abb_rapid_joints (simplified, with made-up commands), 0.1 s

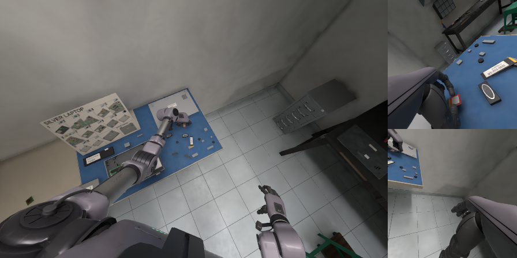R joints -52 27 136 1 -46 27, 230 -330 976, 0 0 -100, 100 0 0, 96, tips 15 -12 123, 26 105 124, 5 106 125, -16 106 122, -40 102 103. L joints 24 3 56 39 -62 -70, 546 202 829, 2 -2 -100, -57 82 -2, 8, tips 15 -28 109, 22 -59 110, 5 -43 68, -11 -40 60, -27 -38 55. Torso joints 622. Base. Head 19 69. Camera 213 18 1709, 34 12 -93, 32 -95 0
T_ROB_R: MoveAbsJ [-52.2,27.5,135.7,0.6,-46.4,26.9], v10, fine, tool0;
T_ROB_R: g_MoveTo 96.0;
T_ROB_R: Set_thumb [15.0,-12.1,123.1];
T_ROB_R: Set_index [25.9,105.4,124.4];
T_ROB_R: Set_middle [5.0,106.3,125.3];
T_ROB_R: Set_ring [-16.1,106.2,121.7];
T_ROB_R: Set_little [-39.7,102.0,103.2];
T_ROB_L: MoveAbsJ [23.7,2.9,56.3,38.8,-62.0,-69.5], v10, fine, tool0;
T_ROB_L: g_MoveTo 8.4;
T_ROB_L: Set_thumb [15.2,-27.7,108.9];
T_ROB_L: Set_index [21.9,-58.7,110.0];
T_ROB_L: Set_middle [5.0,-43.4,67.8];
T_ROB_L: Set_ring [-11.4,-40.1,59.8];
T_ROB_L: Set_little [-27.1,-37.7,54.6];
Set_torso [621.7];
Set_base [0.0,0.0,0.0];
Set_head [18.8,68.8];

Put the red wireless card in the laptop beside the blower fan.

T_ROB_L: MoveAbsJ [23.3,2.9,57.5,38.6,-62.8,-68.9], v50, fine, tool0;
T_ROB_L: g_MoveTo 0.0;
T_ROB_L: Set_thumb [15.9,-33.2,107.1];
T_ROB_L: Set_index [21.4,-54.5,107.6];
T_ROB_L: Set_middle [5.0,-43.4,65.6];
T_ROB_L: Set_ring [-11.4,-40.5,59.2];
T_ROB_L: Set_little [-27.1,-38.6,53.2];
Set_base [0.0,-0.1,0.0];
